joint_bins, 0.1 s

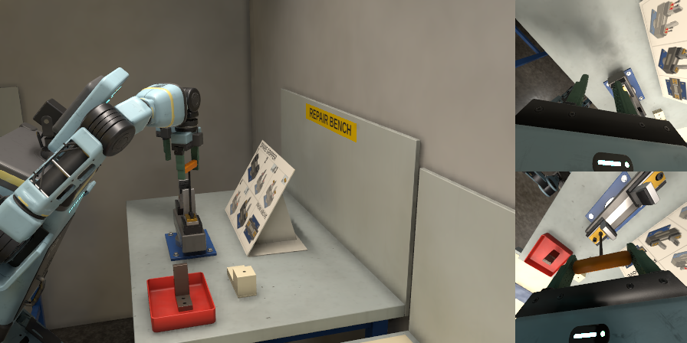R joints 164 -10 -112 59 -38 91 82, 474 96 1132, 0 1 -100, 36 93 0, 89. L joints 151 70 -88 109 -68 115 -81, 410 381 1101, 0 0 -100, 82 -58 0, 46. Torso joints 364. Base. Camera 568 -1381 1546, 7 96 -28, 100 -8 -2

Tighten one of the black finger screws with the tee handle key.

127 130 130 130 126 127 169 184 128 128 128 128 128 128 128 106 128 128 128 128
